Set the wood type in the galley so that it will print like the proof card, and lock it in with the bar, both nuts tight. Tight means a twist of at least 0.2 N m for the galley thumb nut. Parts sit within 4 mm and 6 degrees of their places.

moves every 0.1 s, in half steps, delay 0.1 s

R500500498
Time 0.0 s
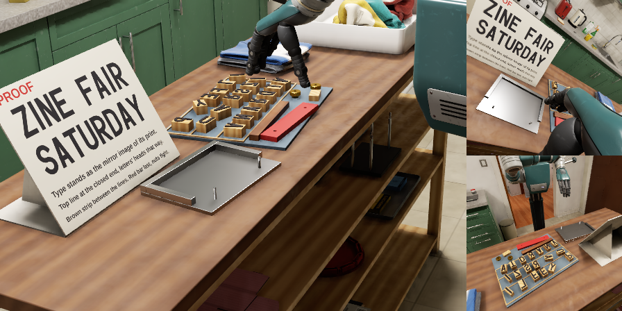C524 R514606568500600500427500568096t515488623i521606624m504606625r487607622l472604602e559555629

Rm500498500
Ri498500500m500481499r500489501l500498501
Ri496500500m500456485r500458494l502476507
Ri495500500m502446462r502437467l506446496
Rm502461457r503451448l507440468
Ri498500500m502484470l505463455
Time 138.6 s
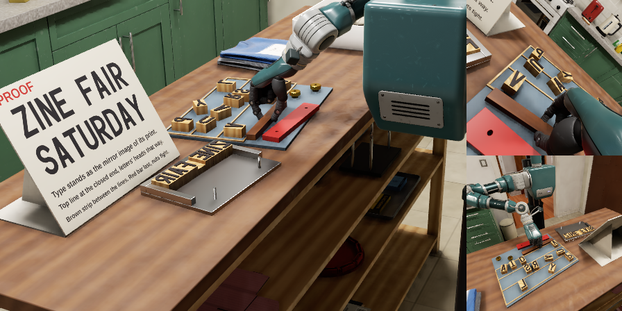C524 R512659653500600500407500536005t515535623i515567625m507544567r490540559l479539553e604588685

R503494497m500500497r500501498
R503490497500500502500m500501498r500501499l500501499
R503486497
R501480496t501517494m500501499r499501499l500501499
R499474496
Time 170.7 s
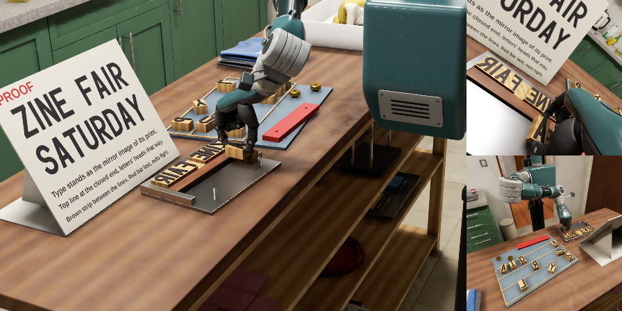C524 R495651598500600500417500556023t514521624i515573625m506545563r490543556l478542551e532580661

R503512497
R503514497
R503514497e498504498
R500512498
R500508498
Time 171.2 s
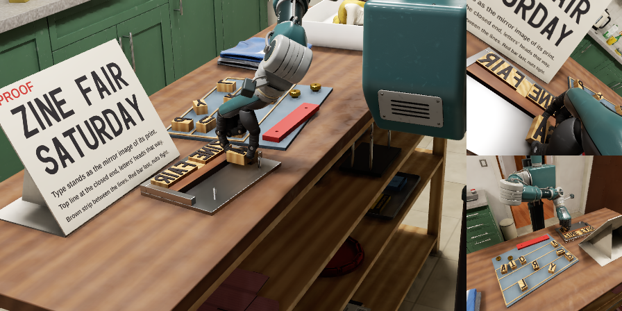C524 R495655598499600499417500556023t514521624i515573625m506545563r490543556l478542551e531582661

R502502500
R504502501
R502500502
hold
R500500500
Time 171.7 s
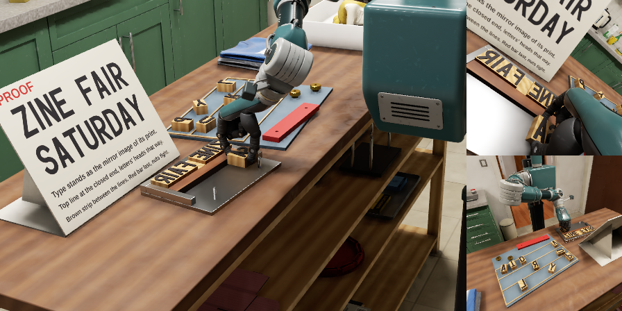C524 R495656598499600499417500556023t514521624i515573625m506545563r490543556l478542551e532582662

Rt501508499i501491499
Rt500503500i500497500
Rt500499500i500501500
Rt500499500i500502500
Rt500499500i500502500
Rt500498500i500503500
Rt500497500i500504500
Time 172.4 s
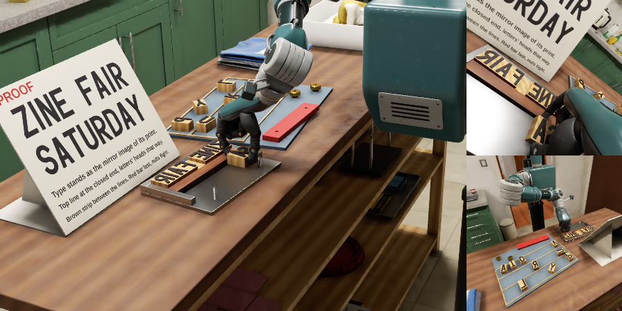C524 R495656598499600499417500556027t514518625i515575626m506545563r490543556l478542551e532582662

Ri500504500
hold
Ri500502500
hold
R498500500
R496500501
R496500501
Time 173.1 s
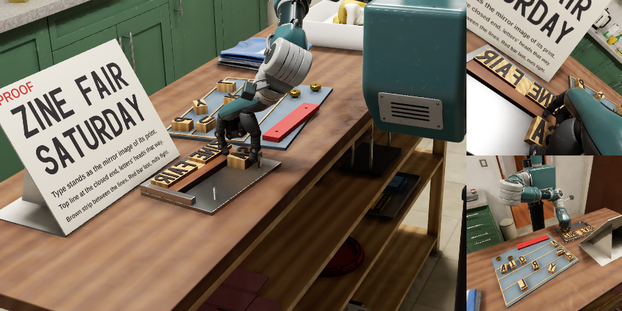C524 R495656599499600499417500556031t514516624i515579625m506545563r490543556l478542551e532582662

R498500500
Ri500500499
hold
Ri500499500m500500501
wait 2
R500494498
R501488496500500498500
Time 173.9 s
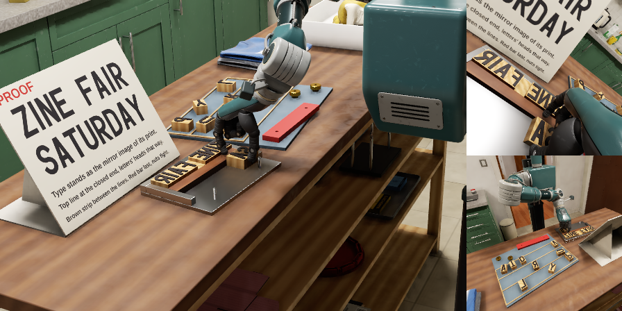C524 R494656599499600499417500556031t514515624i515578625m506545564r490543556l478542551e532582662

R501478496r500499501l500500501
R501472496m500499503r500498504l501498502
R500468498m500500506r500499503l500499502
R502468498t501500500m500500506r500499507l501498505
R505474507m500500506r500499505l500499504e514476509
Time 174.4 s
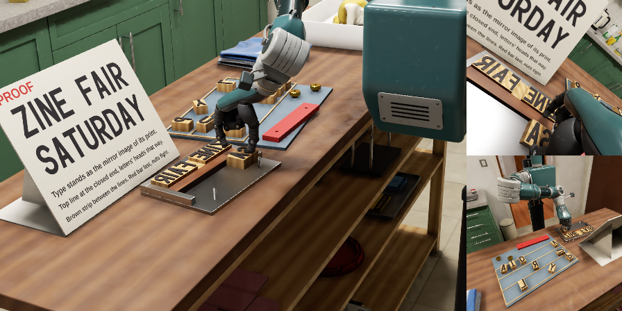C524 R494650599500600499417500556031t514515624i515578625m506544568r490542559l478541553e534578663

R506482518500498500500m500499504r500499505
R510486537500496500500m500499503r500500502l500500502
R513488552r500500502
R518490569500496500500m500500501l500500502
R519494582502494500500
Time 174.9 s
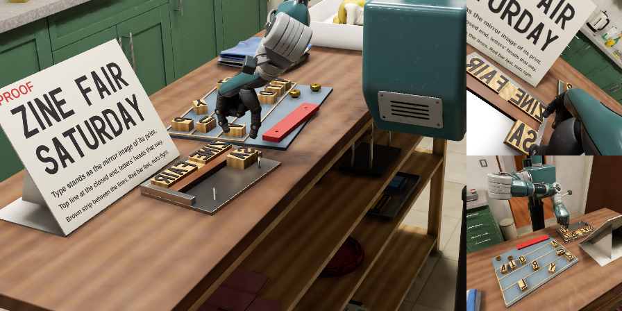C524 R497646608500600499416500554030t515515625i515578625m506543574r490541565l478539558e546575672

R523494593502494500500l501500501e622496561
R525496600500494500500
R525498602500494500500
R523500601500492500500
R522500599500492500500e631514520
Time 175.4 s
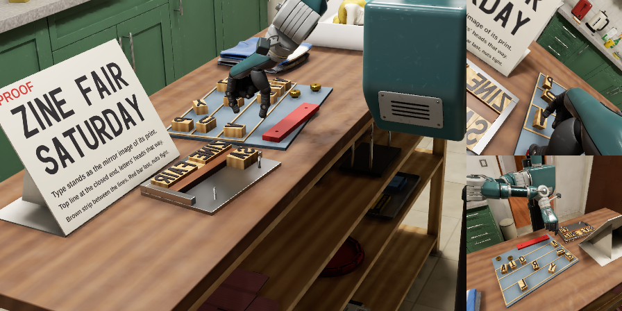C524 R502645632500600499413500549030t515515625i515578625m506543574r490541566l479539559e578577684

R523498599502494500500
R525500600502494500500
R527502600500494500500
R527500602500494500500
R527496600500494500500
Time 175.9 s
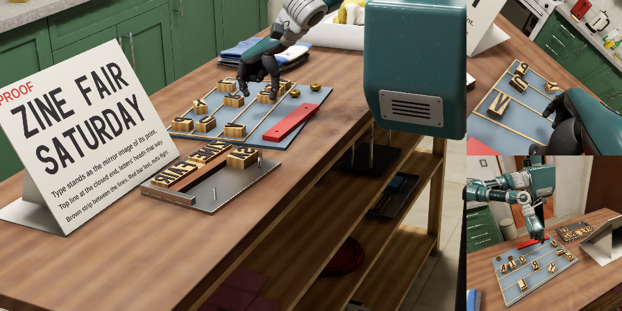C524 R508645658500600499410501544030t515515625i515578625m506543574r490541566l479539559e606582684

R523498601502492500500
R521500601502492500500
R520506598502494500500
R521508593500494500500
R519510580
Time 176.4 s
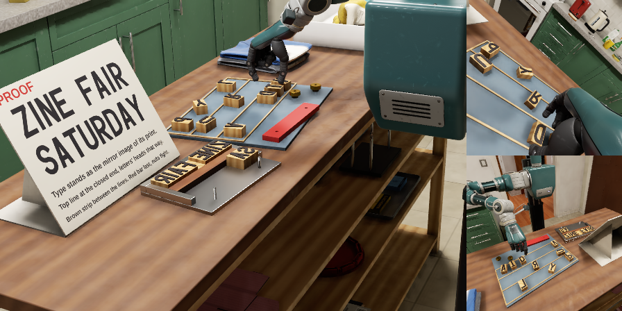C524 R513646684500600500408500538030t515515625i515578625m506543574r490541566l479539559e618586681

R517510565502496500500
R511512543
R505512526
R502516509500498500500
R502520498
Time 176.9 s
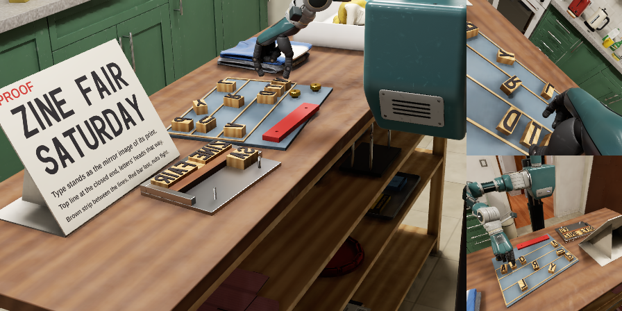C524 R516649698500600500407500536030t515515625i515578625m506543574r490541566l479539559e620587680

R503520497500500500500
R501514496
hold
hold
hold
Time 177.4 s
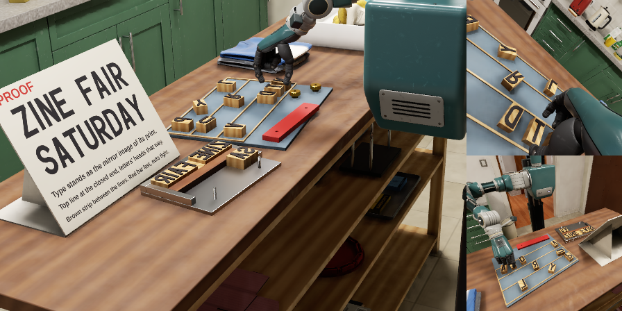C524 R516653697500600500407500536030t515515625i515578625m506543574r490541566l479539559e619588681

R500502498
R498508498
R500512498
R500512498
R502510498
R500510498
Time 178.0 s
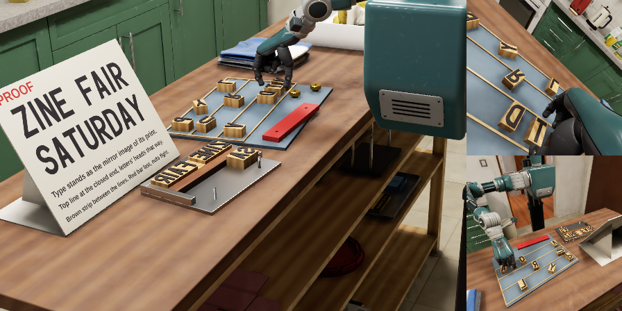C524 R516655698500600500407500536030t515515625i515578625m506543574r490541566l479539559e619588681

R501508496
R499506496
R501504494
hold
hold
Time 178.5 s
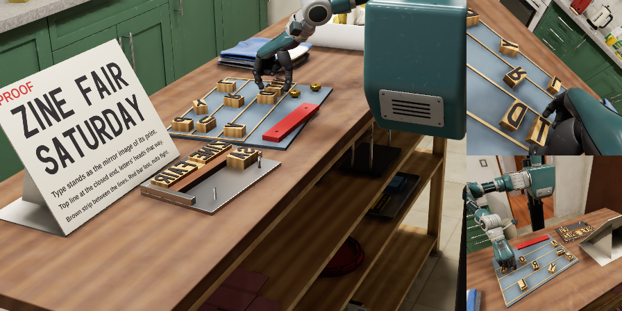C524 R516657697500600500407500536030t515515625i515578625m506543574r490541566l479539559e618588681

R500498498t500503500i500497500
Rt500505500i500495500
Rt500505500i500495500
Rt500505500i500495500
Rt500501500i500499500
Rt500505499i501494499m500500499r500500499l500500499
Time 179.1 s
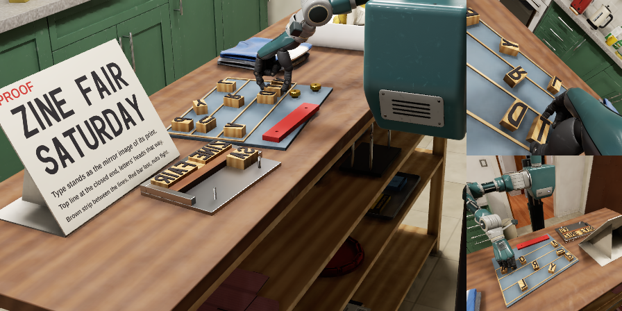C524 R516657697500600500407500536024t515519625i515574625m506543574r490541566l479539559e618588681

Rt500510498i501490498m500500497r500500497l500500497
Rt500511498i501489498
Rt501512498i501488498m500500497r500500497l500500497
Rm500500497r500500497
R501496496m500500497l501501498
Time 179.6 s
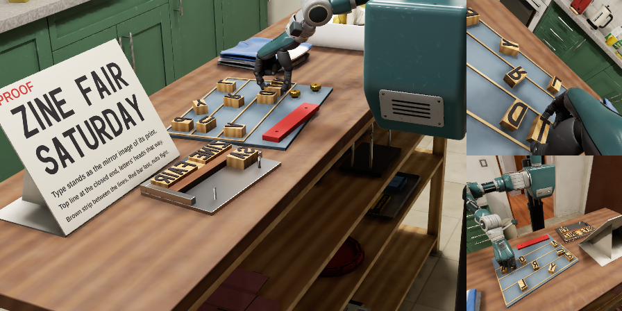C524 R516657697500600500407500536023t515520624i515572625m507543570r490540562l479540556e618588681

R500492498m500500497r500500497l501501498
R498484498
R498476498m500500497r500501497l500500498
R499468496
R501460496m500500497r500501498l500501498
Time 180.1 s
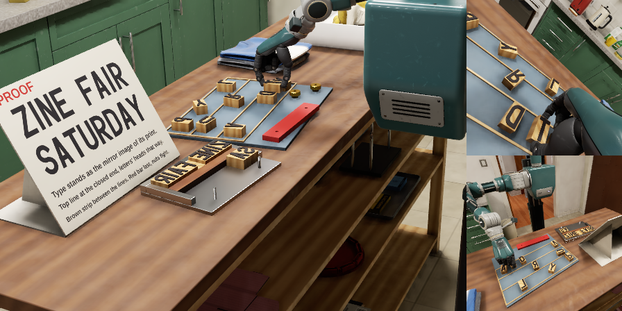C524 R516653697500600500407500536023t515520624i515572625m507543565r490541558l479540553e619588681

R500462490
R498472483
R495482468500502500500m500501499r500501499l500501499
R490484451
R488484434500504500500
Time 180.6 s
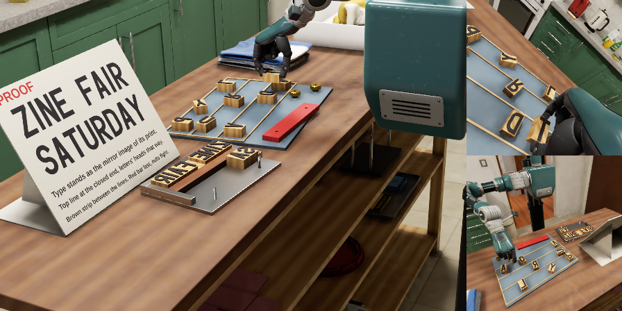C524 R515647692500600500407500537023t515520624i515572625m507544563r490542556l478542551e620587681

R485486419500504500500
R481490408500506500500
R478496401500506500500
R477498401500506500500
R475496400500506500500e438464513
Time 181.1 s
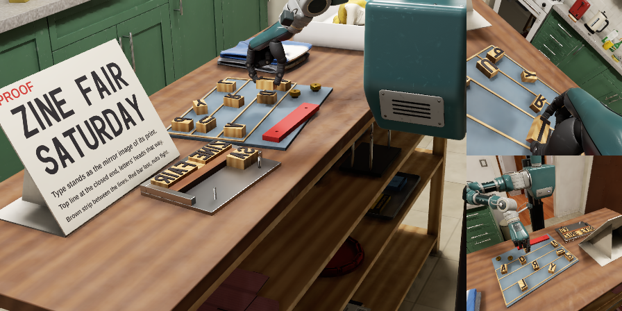C524 R510645670500600500409500541023t515520624i515572625m507544563r490542556l478542551e612586683

R475496400500506500500
R473496400500506498500
R475504396498506498500e405478506
R477500399500506500500
R479498399500506500500
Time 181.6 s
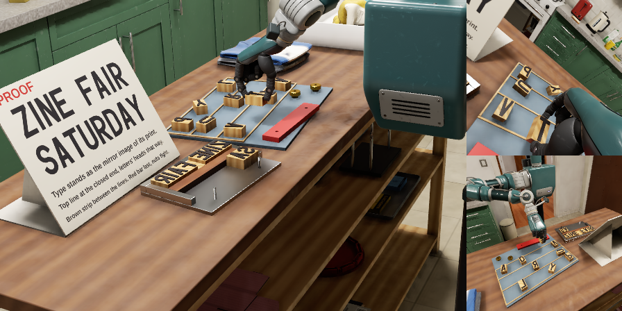C524 R504645645500600500411500546023t515520624i515572625m507544563r490542556l478542551e589578685

R477496397500506500500
R473498396500506500500e376480475
R473500396500506500500
R473498396500506500500
R476496394500506500500e377492445
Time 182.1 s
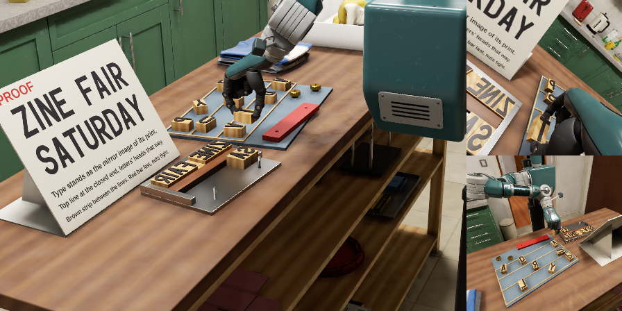C524 R497644620500600500414500551023t515520624i515572625m507544563r490542556l478542551e558574677

R478498395500506500500
R477502401500506500500
R478508413498506500500e412506434
R481510426
R488510444500504500500
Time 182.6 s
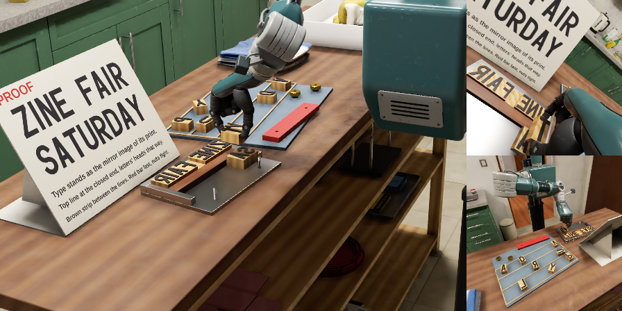C524 R492645597500600499416500555023t515520624i515572625m507544563r490542556l478542551e532574661

R494512460
R497514477
R500518490
R500518498
R502516500
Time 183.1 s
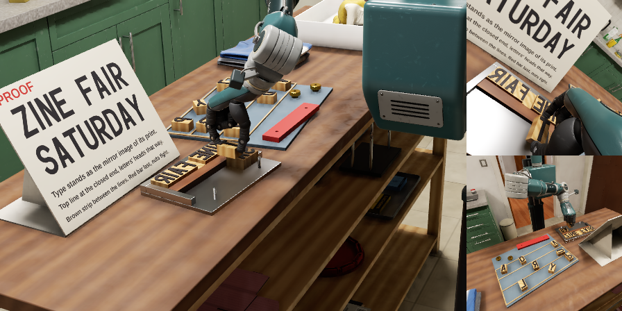C524 R491649592500600500417500556023t515520624i515572625m507544563r490542556l478542551e527577656

R502510498
hold
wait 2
R500504498
R500508498502500502500
R501514496
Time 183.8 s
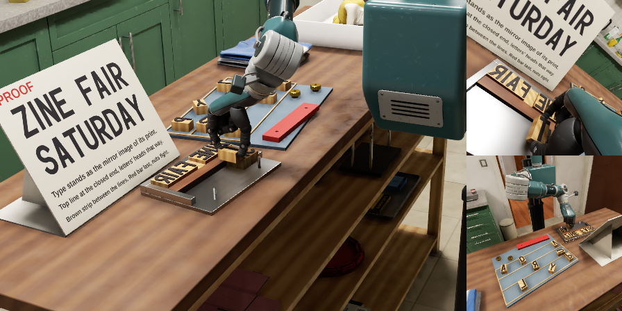C524 R491651592500600500417500556023t515520624i515572625m507544563r490542556l478542551e527579656

R503516497
R502518498
R502516498
R502512498e500502500
R502510498
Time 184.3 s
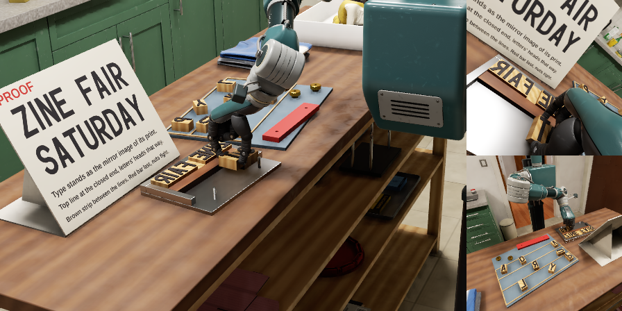C524 R491655592499600500417499556023t515520624i515572625m507544563r490542556l478542551e526581655

R502504500
R502500502
hold
hold
R500500498
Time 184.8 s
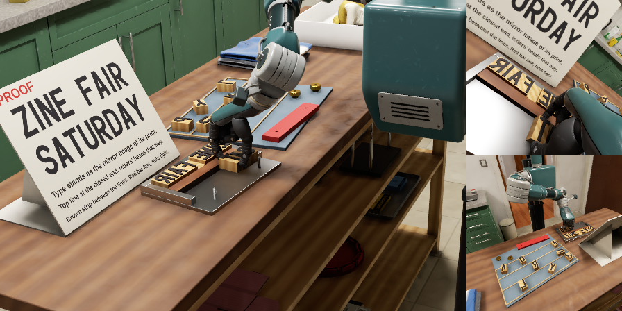C524 R491656593499600500417499556023t515520624i515572625m507544563r490542556l478542551e526581656

Rt500509499i501492499
Rt500503500i500497500
Rt500499500i500501500
Rt500499500i500501500
Rt500499500i500502500
Rt500498500i500503500
Rt500497500i500504500
Ri500504500
Ri500503500
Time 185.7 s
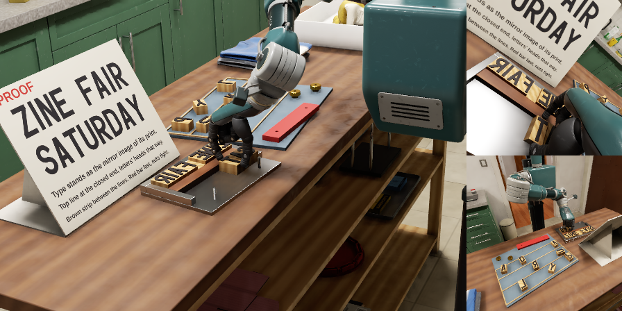C524 R491656593499600500417499556029t515516625i515576625m507544563r490542556l478542551e526581656

hold
R500500498i500502500
R498500500
R496500501i500501500
R496500501
hold
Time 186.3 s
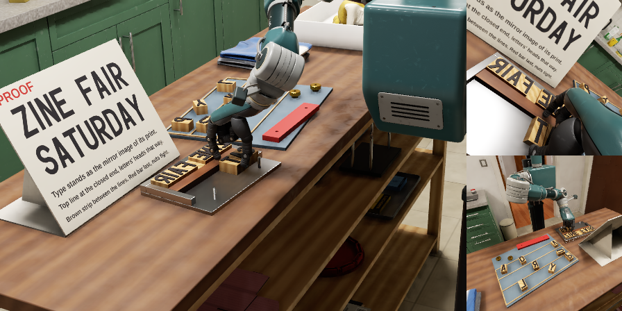C524 R491656594499600500417499556031t515515625i515578625m507544563r490542556l478542551e527581656

Ri500499500
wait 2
R500494498
R501486496498500498500
R501476496m500500501r500500501l500499501
R501472496m500499504r500498502
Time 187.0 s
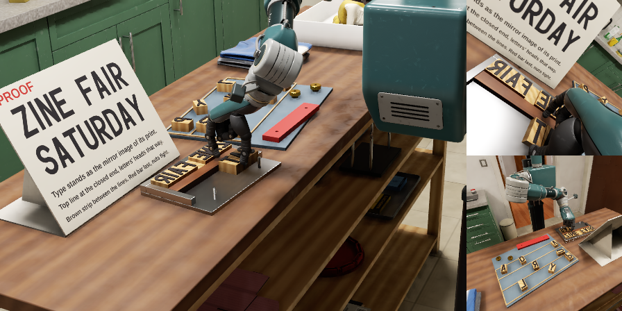C524 R491653593500600499417500556031t515515625i515578625m507544563r490542556l478542551e527580657

R500470498t500501500m500499507r500498506l501498505
R500472500m500499507l500499504
R501478504502504500500m500500506
R502484511500508500500m500500504r500500502l501498503
R504488519500514500500r500500502l501498503e510488508
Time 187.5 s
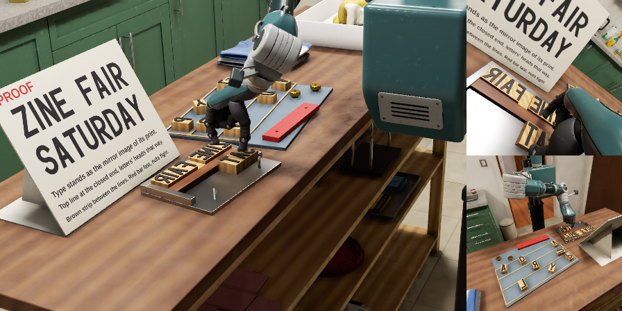C524 R491647595500600500418500558030t515516625i515578625m507543573r490540563l478540556e529576658

R504490529500522500500r500500502
R505490536502530500500m500500501r500500502l500500502
R501490543500534500500r500500502
R500492549500538500500
R501496551500540500500
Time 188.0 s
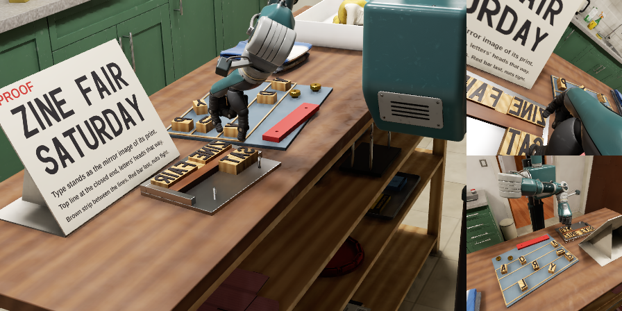C524 R491645605500600499435500576030t515516625i515578625m507543574r490540566l479538559e533575661

R501500551502542498500e514502513
R497500553502542498500e511484506
R493498550502542500500e510472502
R490496547500542500500
R488498546500542500500
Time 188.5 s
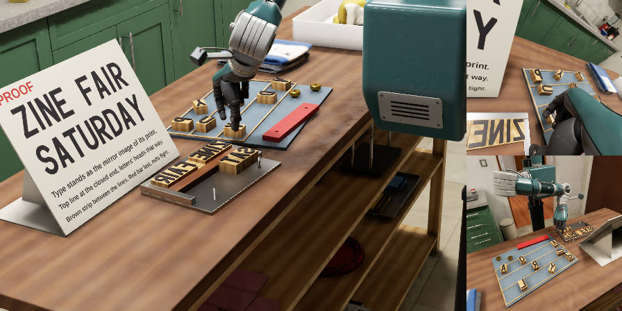C524 R490645618500600500467500594030t515516625i515578625m507543574r490540566l479539559e535573663

R488500546500542500500e506488501
R488500546502542500500e503476497
R486498546502542500500i500501500
R484498546500540500500
R484500546500540500500e498492498
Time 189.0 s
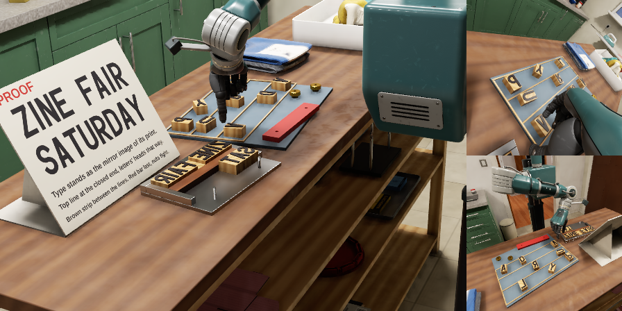C524 R486645630500600500503500600030t515516625i515578625m507543574r490540566l479539559e537571664

R482500545500542500500e492480488
R478500544502542500500
R477504540502540500500
R477508538500536500500
R479510532500532500500
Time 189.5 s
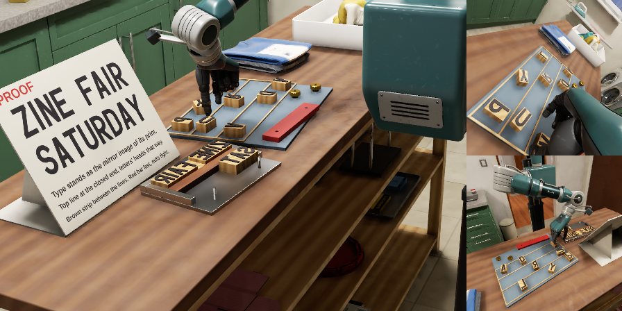C524 R480646642500600500537500593030t515516625i515578625m507543574r490540566l479539559e535570662

R482510525500526500500
R486512515502520500500
R490512510502512500500
R495518503500506500500
R498518500
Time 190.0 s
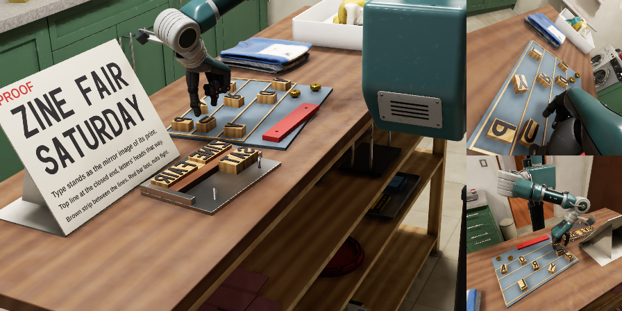C524 R477649646500600500551500586030t515516625i515578625m507543574r490540566l479539559e532574661

R500518498e495506497
R502514498
R503508497
R503504497
hold
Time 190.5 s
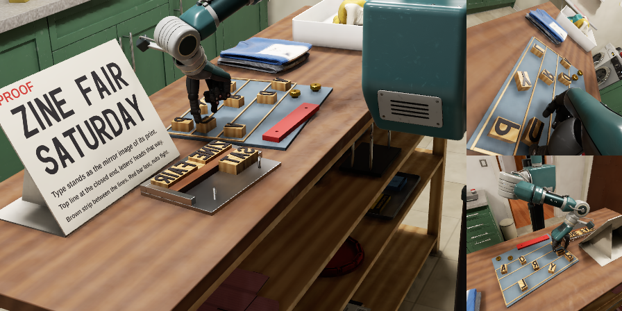C524 R477653646500600500551500586030t515516625i515578625m507543574r490540566l479539559e532575660

hold
R498502498502500500500
R498508498
R498512498
R500512498
R502510498
R502510498
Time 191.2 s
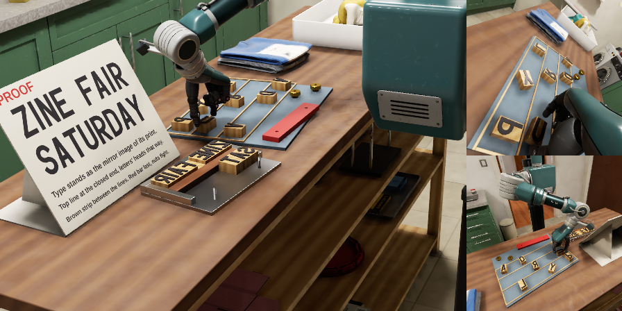C524 R476655647500600500551500586030t515516625i515578625m507543574r490540566l479539559e531577660

R503508497
hold
R501502496
hold
Rt500506500i500495500
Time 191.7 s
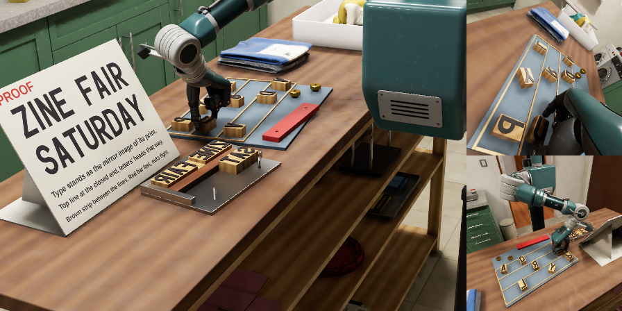C524 R477657646500600500551500586030t515516625i515578625m507543574r490540566l479539559e531578660

hold
Rt500505500i500495500
Rt500501499i500499500
Rt500505499i501495500m500500499
Rt500509498i501491498m500500497r500500497l500501498
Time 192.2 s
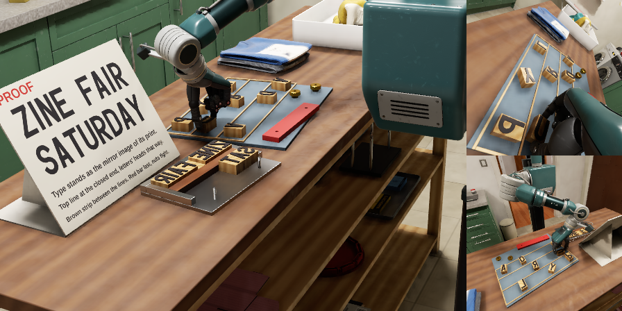C524 R477657647500600500551500586024t515520624i515575625m507543574r490540566l479539559e531578660

Rt501512498i502488498l501500497
Ri501489498m500500497r500500497l501500497
Rt501512498i501489498m500500497r500500497l501500497
Rm500500497r500500497
Rm500500497r500500497l500500498
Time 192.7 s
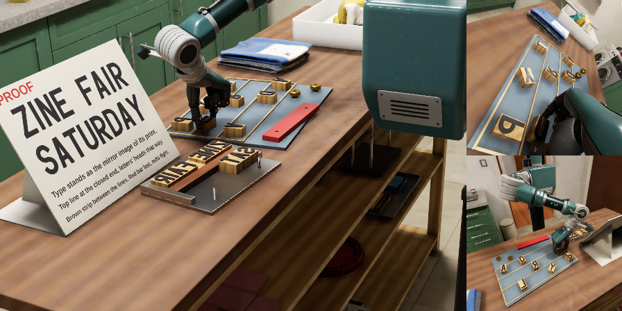C524 R477657647500600500551500586022t515521624i515573625m507543569r490540561l480539555e531578660

Rm500500497r500500497l500500498
hold
Rm500500497r500501498l500501498
R500494498
R501488496
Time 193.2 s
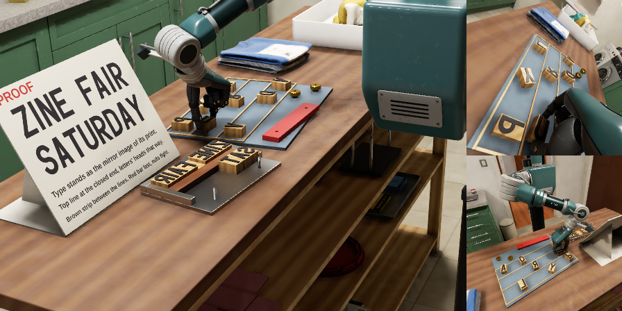C524 R477657647500600500551500586022t515521624i515573625m507543564r491541558l479540552e531578660

R499480496m500501499r499501499l500501499
R499472496
R500464498
R502462498m500501499r500501499l500501500
R506468493500496500500
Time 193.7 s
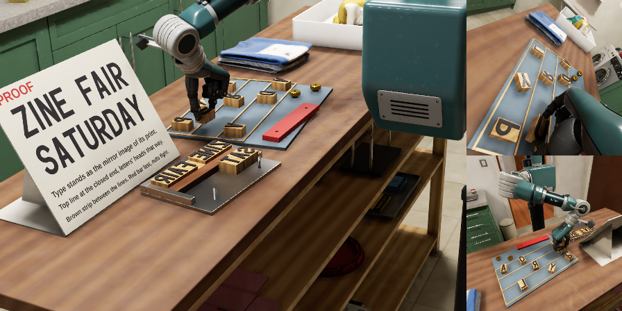C524 R476650646500600500551500586023t515521624i515573625m507544563r490542557l479541551e532574660

R507478485500492500500
R511482478500484500500
R515484470500478500500e506480499
R519486461500472500500
R520490453500466498500
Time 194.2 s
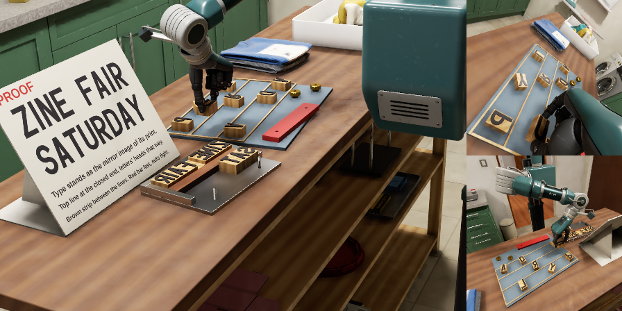C524 R479645641500600500538500593023t515521624i515573625m507545563r490542556l478542551e534570661

R521494449500462500500
R521496449500460500500
R520498447500458500500
R518500445500458500500
R519500443498458500500e496488491
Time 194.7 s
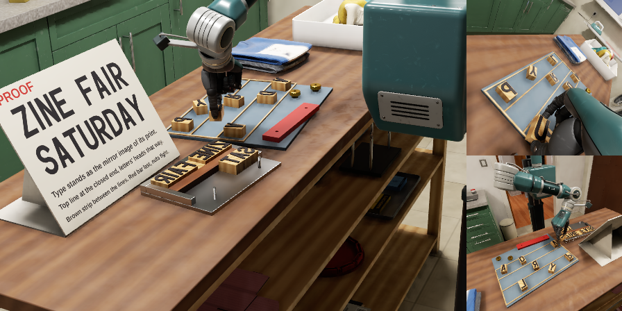C524 R484644628500600500504500600023t515521624i515573625m507545563r490542556l478542551e534567660

R517498442498460500500
R515498442500460500500
R513498441500458500500
R509498441500458500500
R507498440500458500500
